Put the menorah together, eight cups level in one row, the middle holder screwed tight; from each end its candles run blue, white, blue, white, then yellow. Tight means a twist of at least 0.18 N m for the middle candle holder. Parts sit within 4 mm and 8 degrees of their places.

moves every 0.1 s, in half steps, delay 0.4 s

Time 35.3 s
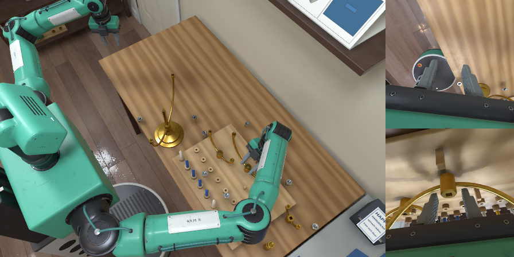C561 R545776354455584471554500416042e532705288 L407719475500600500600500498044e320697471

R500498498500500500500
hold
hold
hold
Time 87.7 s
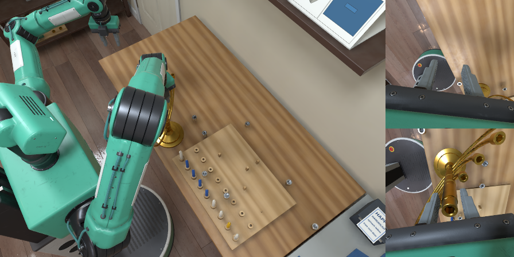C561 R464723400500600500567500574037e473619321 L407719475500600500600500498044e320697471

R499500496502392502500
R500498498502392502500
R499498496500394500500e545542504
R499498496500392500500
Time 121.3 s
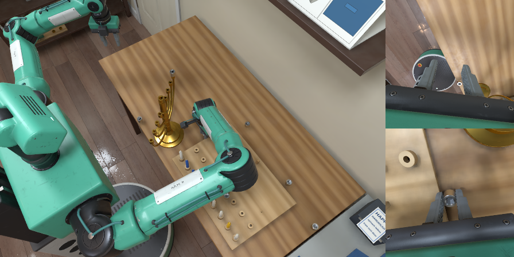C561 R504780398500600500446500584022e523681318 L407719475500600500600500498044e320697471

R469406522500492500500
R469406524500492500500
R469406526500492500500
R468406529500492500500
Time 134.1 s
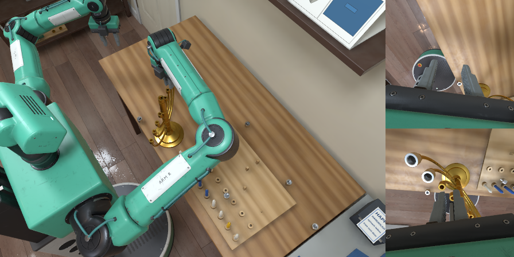C561 R474716413501600500575500433013e512665328 L407719475500600500600500498044e320697471

R568538432500494500503e535526427
R563540429500494500500e530524425
R559542426500494500504e526526426
R556544424500494500500
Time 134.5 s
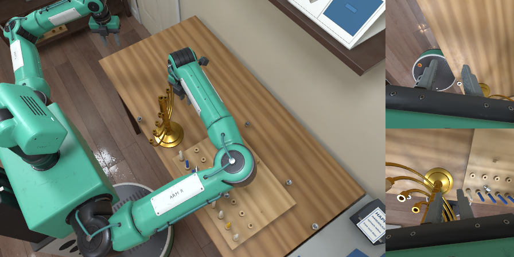C561 R492725397500600501578501437028e523672312 L407719475500600500600500498044e320697471

R554542422500494500500
R550544419498494500500
R543546416498494498500
R537548414500494498500
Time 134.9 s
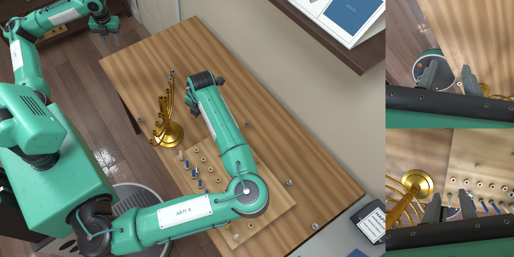C561 R503734384500600501580501441032e529677293 L407719475500600500600500498044e320697471

R533548413500494500500e500526413
R528546409500494500500e494520412
R522544406500494500500
R520546407500494500500
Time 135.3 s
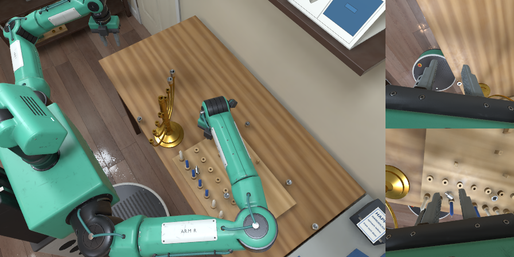C561 R513744366500600500583500444032e532685274 L407719475500600500600500498044e320697471

R522546406500494500500
R522550408500494500500
R519552415500494500500
R513548434498496500500
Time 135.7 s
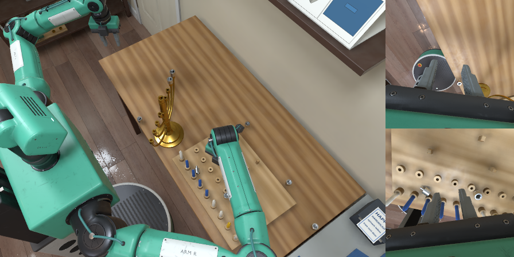C561 R519755346500600501586500448032e529690253 L407719475500600500600500498044e320697471

R507540459498498500500
R502522482500498500500
hold
hold
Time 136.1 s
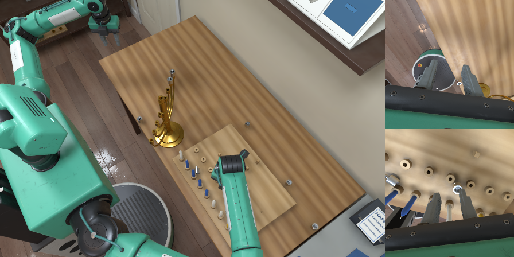C561 R523766328500600501588501452032e524696236 L407719475500600500600500498044e320697471

hold
hold
hold
R500500500
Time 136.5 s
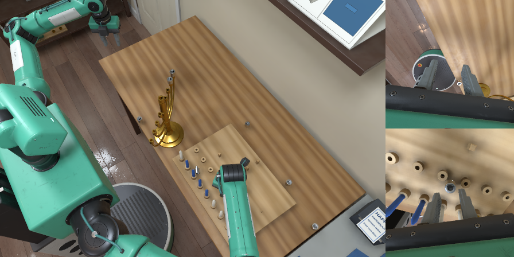C561 R523769326500600500588501453032e523698234 L407719475500600500600500498044e320697471

hold
R498498500
hold
hold
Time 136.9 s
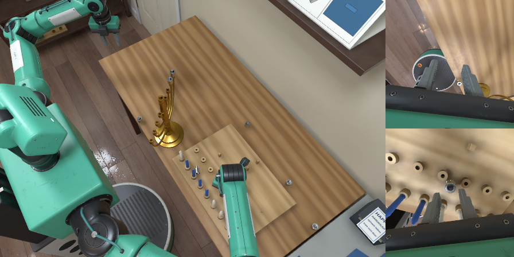C561 R523769326500600500588501453032e523698234 L407719475500600500600500498044e320697471

R500518498
R500536498e506508511
R500540498498500498500e508508513
R500534498e508508511
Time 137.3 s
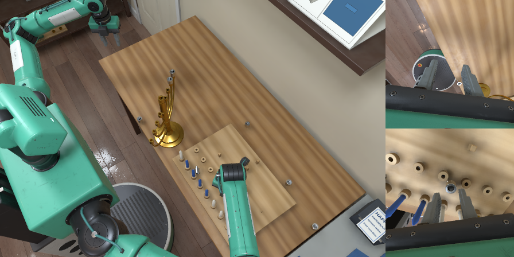C561 R523769326500600501588500453032e523698234 L407719475500600500600500498044e320697471

R500528498e503510506
R502518498e503504504
Re503500504
R500500498
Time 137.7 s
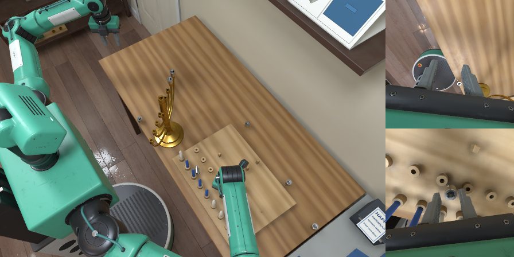C561 R524777326500600499588499453032e524699236 L407719475500600500600500498044e320697471

hold
R498500498500500500481
hold
hold
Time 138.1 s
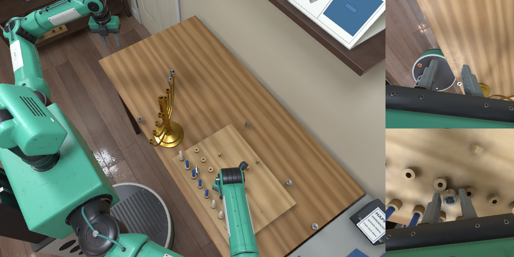C561 R524780326500600499588499453032e524700237 L407719475500600500600500498044e320698471

R500498498
hold
hold
R498478500
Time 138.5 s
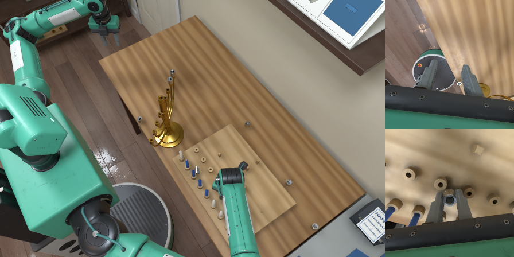C561 R524780326500600499588499453022e524700237 L407719475500600500600500498044e320697471

R496456503
R492442517
R489440538
R484442561
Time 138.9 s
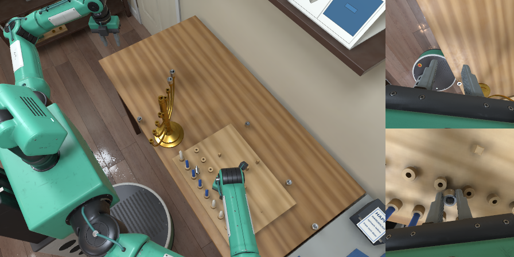C561 R524778326500600499588499453022e524699236 L407719475500600500600500498044e320697471

R482444579
R481444585
R479444586e520468592
R477446588
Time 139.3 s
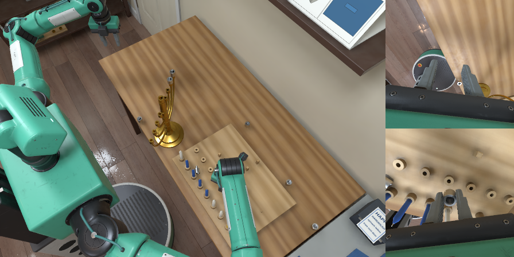C561 R521764337500600499588499453022e526695243 L407719475500600500600500498044e320697471

R475450588
R472450589
R467448587
R461448582e494468592
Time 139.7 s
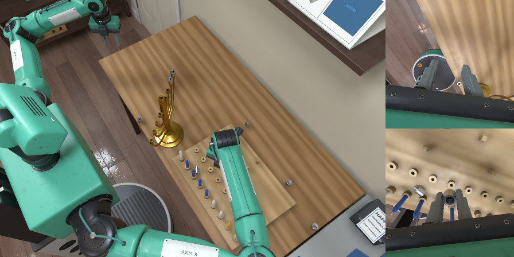C561 R518754354500600499588499453022e531689263 L407719475500600500600500498044e320697471

R454450579e488466592
R450450577
R448450576
R443450572
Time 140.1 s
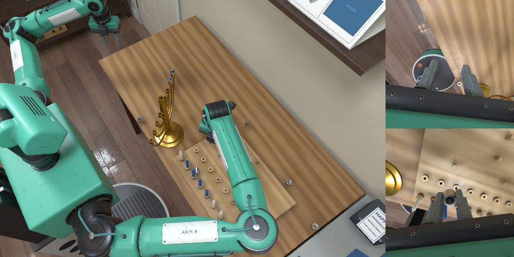C561 R510743374500600499588499453022e531683283 L407719475500600500600500498044e320697471

R438450567
R436450563e466468579
R434452561
R429452560
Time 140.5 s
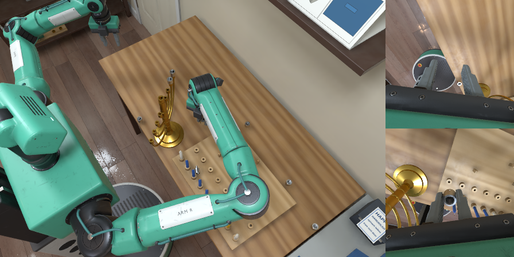C561 R497731393500600499588499453022e527677303 L407719475500600500600500498044e320697471

R429456558
R427458558
R429464554
R445484540500500500500
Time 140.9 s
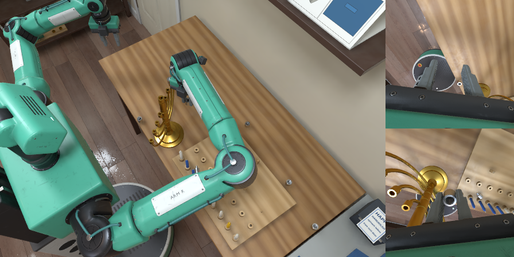C561 R484722405500600499588499453022e519670320 L407719475500600500600500498044e320697471

R463500527e471496536
R483506512
hold
hold
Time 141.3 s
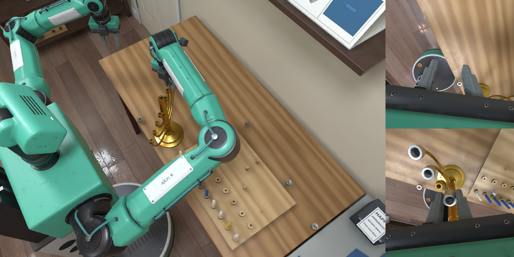C561 R468715418500600498588499453022e509667334 L406719475500600500600500498044e320697471

hold
hold
hold
R499498494
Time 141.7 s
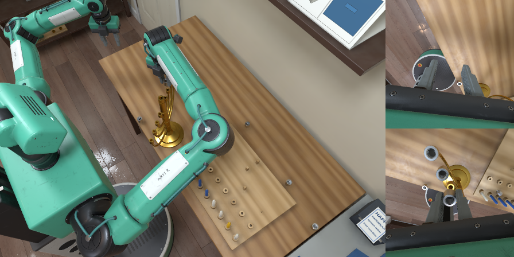C561 R467716419500600499588499453022e507666336 L407719475500600500600500498044e320697471

hold
hold
hold
R499516496
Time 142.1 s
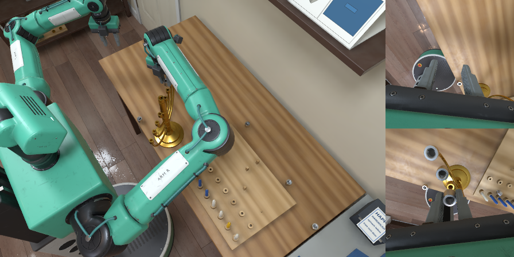C561 R467716419500600499588499453022e507666336 L407719475500600500600500498044e320697471

R499532496
R501534496
R501526496
R499514494
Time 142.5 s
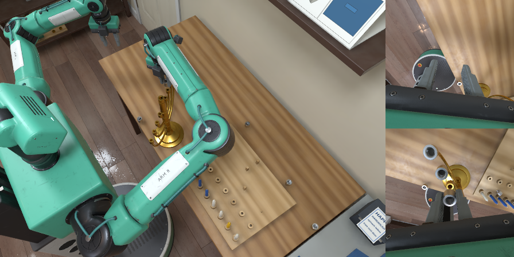C561 R467718419500600499588499453022e508667336 L407719475500600500600500498044e320697471

hold
R499498496
hold
hold
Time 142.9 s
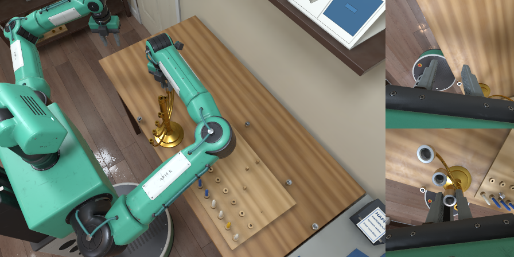C561 R467724419500600499588499453022e509670336 L407719475500600500600500498044e320697471

R499502496
R499508496500500500515
R499506496500500500512
hold
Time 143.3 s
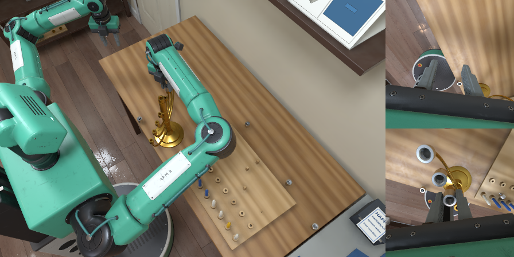C561 R467724419500600499588499453022e509670336 L407719475500600500600500498044e320697471

hold
R498494498
R497472496
R501450496
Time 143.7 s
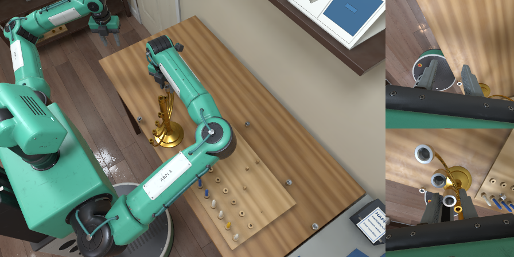C561 R468725419500600499588499453034e509671336 L407719475500600500600500498044e320697471

R519446493502502500504
R539458491500504500500
R567472487500506500500
R591484486500506500500
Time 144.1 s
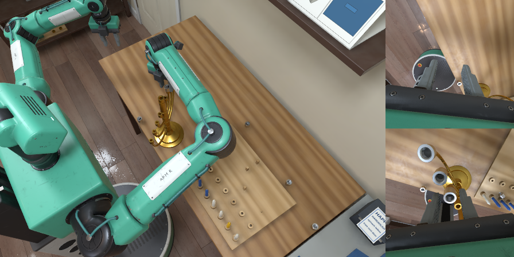C561 R468718419500600499588499453034e508668335 L407719475500600500600500498044e320697471

R601496484500506500500e524506467
R603504486500508500500 L501500494
R599514487502508498505 L507514477
R597524485502506498500 L514532456
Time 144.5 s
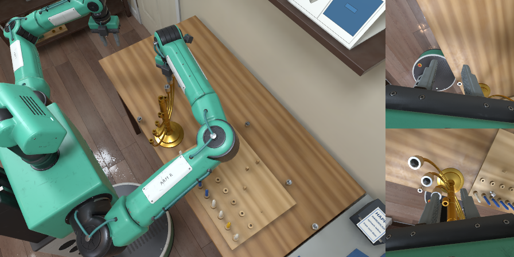C561 R484713417500600499586500449038e512667329 L407719475500600500600500498044e320697471

R595534485500506500496 L524548438500498500500
R593542486500506500500 L531558427
R589550484500506500500 L530564421500498500500
R585554485500506500500 L528562420500498500503
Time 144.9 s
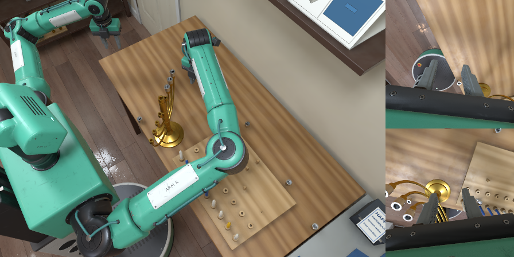C561 R504716415500600500584500445043e517670322 L408723470500600500600500498044e321698472

R581560485502506498500 L530562419500498500500
R579564485502508498500 L530562423e550514515
R577570486 L530562423500498498495e550516515
R573576486500506500500e505542505 L528562422
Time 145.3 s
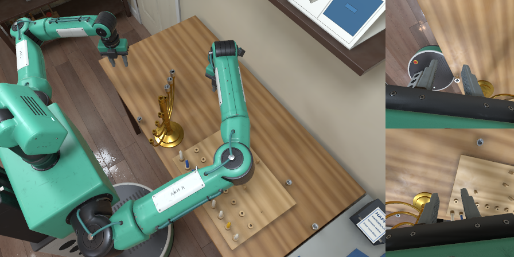C561 R524727412499600499581500441039e521678319 L415737454500600500600500499045e327701474

R565582487500508500500 L526562422500498500500
R557584490502508498500 L524564422500498500500
R543592490502506498500 L524568426
R531590494502506498500 L527566432500498498500
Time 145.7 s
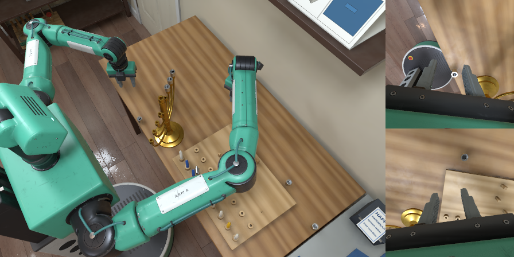C561 R541743409499600499578500437039e524687318 L422751438500600500600500501042e338705477

R518576496500506500500 L521556447
R508558497500504500500 L511542464500498500503
R502528498 L504522483
L499506494500500498496
